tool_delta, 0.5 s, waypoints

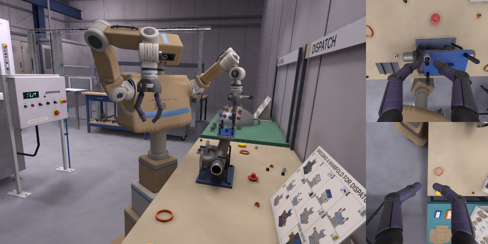R -121 171 806, 0 100 0, 96 0 -29, 24, tips 0 -20 145, 0 20 146. L 273 229 1118, 1 100 0, -26 0 -96, 25, tips 0 21 146, 0 -21 147. Base. Camera 523, 1 22 98, 100 -4 0

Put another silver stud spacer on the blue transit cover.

R500500500500500500501t500500500i500500500 L517438448500500468502t500501500i500500500
